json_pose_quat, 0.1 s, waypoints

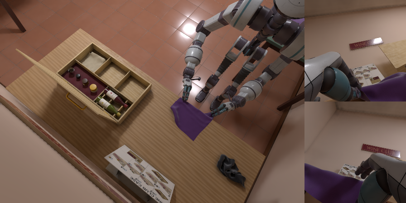R 586 -206 790, 81 40 -43, 47 -1 88, 110, tips 21 -7 153, 30 123 155, 5 124 155. L 582 29 827, 79 -45 -42, -47 1 -88, 0, tips 21 -49 154, 30 -63 155, 6 -62 155. Base. Camera 1336 -141 2197, -37 -17 -91, -58 81 8
{"right": {"position": [0.586, -0.206, 0.790], "rotation": [0.230, 0.521, 0.664, 0.484], "gripper": 0.110, "thumb": [0.021, -0.007, 0.153], "index": [0.030, 0.123, 0.155], "middle": [0.005, 0.124, 0.155]}, "left": {"position": [0.582, 0.029, 0.827], "rotation": [0.216, -0.505, 0.676, -0.491], "gripper": 0.000, "thumb": [0.021, -0.049, 0.154], "index": [0.030, -0.063, 0.155], "middle": [0.006, -0.062, 0.155]}, "base": [0.000, 0.000, 0.000]}

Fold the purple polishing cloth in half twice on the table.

{"right": {"position": [0.586, -0.206, 0.785], "rotation": [0.229, 0.524, 0.663, 0.483], "middle": [0.005, 0.123, 0.155]}, "left": {"position": [0.582, 0.029, 0.828], "rotation": [0.216, -0.507, 0.678, -0.486], "thumb": [0.023, -0.066, 0.149], "index": [0.029, -0.052, 0.151], "middle": [0.007, -0.058, 0.152]}}
